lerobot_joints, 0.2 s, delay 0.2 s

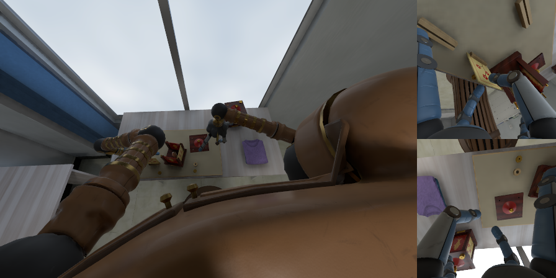R joints 77 45 -114 122 41 -97 30, 469 -220 1010, 0 0 -100, 93 37 0, 42, tips 0 -31 179, 142 0 161, 0 31 179, -146 0 158. L joints -28 55 114 79 -53 -93 95, 548 296 881, -15 -46 -87, 95 -31 0, 22, tips 0 21 179, 144 0 159, 0 -21 179, -146 0 157. Torso joints 625. Camera 95 -24 1848, 41 -15 -90, -35 -94 0
{"right_j1.pos": 76.5, "right_j2.pos": 45.0, "right_j3.pos": -114.1, "right_j4.pos": 121.6, "right_j5.pos": 40.5, "right_j6.pos": -96.9, "right_j7.pos": 30.1, "right_grip.pos": 21, "right_thumb_x.pos": 0.0, "right_thumb_y.pos": -30.7, "right_thumb_z.pos": 178.6, "right_index_x.pos": 141.9, "right_index_y.pos": 0.1, "right_index_z.pos": 161.2, "right_middle_x.pos": -0.2, "right_middle_y.pos": 30.8, "right_middle_z.pos": 178.6, "right_ring_x.pos": -145.8, "right_ring_y.pos": 0.1, "right_ring_z.pos": 157.7, "left_j1.pos": -27.7, "left_j2.pos": 54.6, "left_j3.pos": 113.8, "left_j4.pos": 78.7, "left_j5.pos": -53.3, "left_j6.pos": -93.4, "left_j7.pos": 94.8, "left_grip.pos": 11, "left_thumb_x.pos": 0.0, "left_thumb_y.pos": 20.6, "left_thumb_z.pos": 178.6, "left_index_x.pos": 144.1, "left_index_y.pos": 0.0, "left_index_z.pos": 159.4, "left_middle_x.pos": -0.1, "left_middle_y.pos": -20.7, "left_middle_z.pos": 178.7, "left_ring_x.pos": -145.8, "left_ring_y.pos": 0.0, "left_ring_z.pos": 157.3, "t1.pos": 624.6}

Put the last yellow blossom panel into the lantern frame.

{"right_j1.pos": 76.5, "right_j2.pos": 45.0, "right_j3.pos": -114.1, "right_j4.pos": 121.6, "right_j5.pos": 40.5, "right_j6.pos": -96.9, "right_j7.pos": 30.1, "right_grip.pos": 21, "right_thumb_x.pos": 0.0, "right_thumb_y.pos": -30.4, "right_thumb_z.pos": 178.5, "right_index_x.pos": 145.5, "right_index_y.pos": 0.1, "right_index_z.pos": 157.6, "right_middle_x.pos": -0.2, "right_middle_y.pos": 30.2, "right_middle_z.pos": 178.5, "right_ring_x.pos": -145.9, "right_ring_y.pos": 0.1, "right_ring_z.pos": 157.7, "left_j1.pos": -27.7, "left_j2.pos": 54.3, "left_j3.pos": 113.9, "left_j4.pos": 78.1, "left_j5.pos": -52.9, "left_j6.pos": -92.6, "left_j7.pos": 95.0, "left_grip.pos": 11, "left_thumb_x.pos": 0.0, "left_thumb_y.pos": 20.7, "left_thumb_z.pos": 178.7, "left_index_x.pos": 146.2, "left_index_y.pos": 0.0, "left_index_z.pos": 157.6, "left_middle_x.pos": 0.0, "left_middle_y.pos": -20.6, "left_middle_z.pos": 178.7, "left_ring_x.pos": -145.2, "left_ring_y.pos": 0.0, "left_ring_z.pos": 157.9, "t1.pos": 624.7}
